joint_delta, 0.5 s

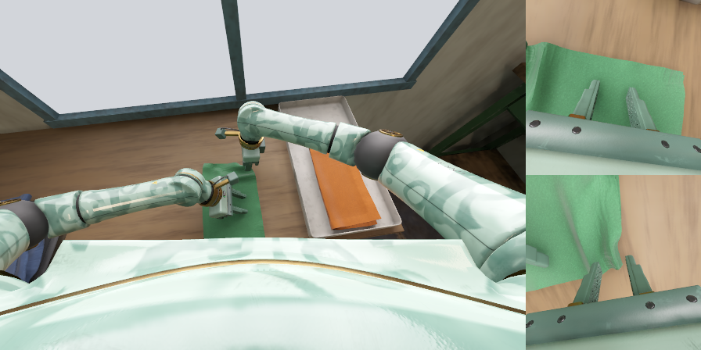R joints 59 2 -82 67 85 -89 -6, 441 52 824, -2 14 -99, 99 12 0, 36. L joints 35 44 -80 111 63 -50 -6, 302 65 799, 6 -57 -82, -99 -12 1, 40. Torso joints 390. Base. Head 0 64. Camera 111 0 1405, 44 0 -90, 0 -100 0

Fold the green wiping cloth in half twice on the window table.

R500500500499500500499500 L498492499491496502499500 B500500500
